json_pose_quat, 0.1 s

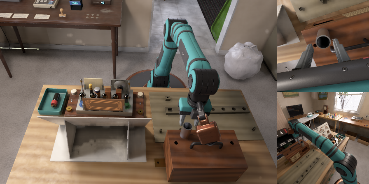R 812 -71 223, 0 0 -100, 11 99 0, 47. Camera 1329 -367 954, -68 11 -72, 11 99 5
{"arm": {"position": [0.812, -0.071, 0.223], "rotation": [0.002, -0.055, -0.998, 0.001], "gripper": 0.047}}

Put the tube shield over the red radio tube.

{"arm": {"position": [0.813, -0.070, 0.200], "rotation": [0.001, -0.055, -0.998, 0.001]}}
